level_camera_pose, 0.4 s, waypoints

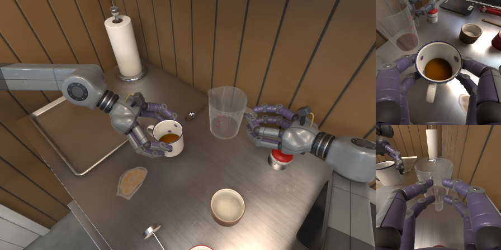R 181 504 434, -67 28 69, 72 0 70, 17, tips 22 -19 175, 22 17 175, -22 19 175, -22 -17 175. L -79 523 388, 76 62 -17, -23 2 -97, 69, tips 23 44 176, 22 -44 175, -22 -44 175, -22 45 176. Camera 1517, -3 77 64, 100 4 0
R545626358433528569572500570017t500500500i500500500m500500500r500500500 L480631347576562483477502403069t500500500i500500500m500500500r500500500

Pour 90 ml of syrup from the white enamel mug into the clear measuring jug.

R545626358434529569572500569003t500511496i500483493m500485495r500516494 L480638346576563483477502403054t500474495i500538490m500538490r500461490
